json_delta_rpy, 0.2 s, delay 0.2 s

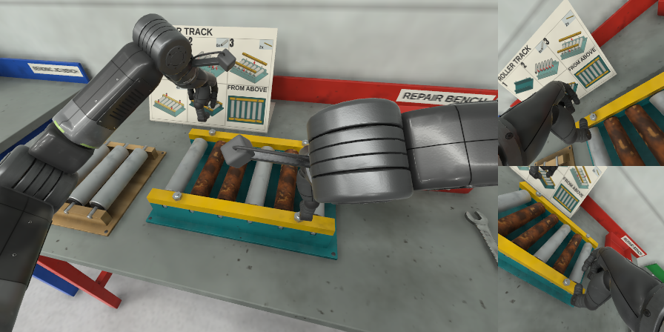R 414 -17 134, 0 0 -100, 100 0 0, 17, tips 17 24 106, 17 68 107, 6 43 73, -10 40 65, -21 39 59. L 639 227 134, 0 0 -100, -100 0 0, 19, tips 16 -23 107, 17 -70 108, 6 -43 74, -10 -40 67, -21 -39 60. Base. Camera 163 19 455, 68 16 -71, 20 -98 -3

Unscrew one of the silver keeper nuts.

{"right": {"position": {"x": -0.5, "y": -0.5, "z": 0.7}, "grip": 0.18}, "left": {"position": {"x": -0.4, "y": 0.1, "z": 0.7}, "grip": 0.18, "index": {"index_x": 0.1, "index_y": -1.7, "index_z": 0.4}}}
